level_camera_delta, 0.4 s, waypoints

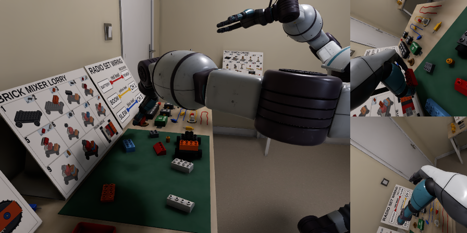R 224 -36 1108, -95 25 -17, -12 22 97, 119, tips 21 -14 152, 30 130 154, 6 130 155. L -128 330 851, -47 88 6, -16 -2 -99, 35, tips 21 -20 153, 22 -97 154, 9 -55 79. Base. Camera 414, 1 35 94, 100 -4 0

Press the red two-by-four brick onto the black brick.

R500500501500500500500 L539482484501457500485t503467493i504533493m500499499 B500500500
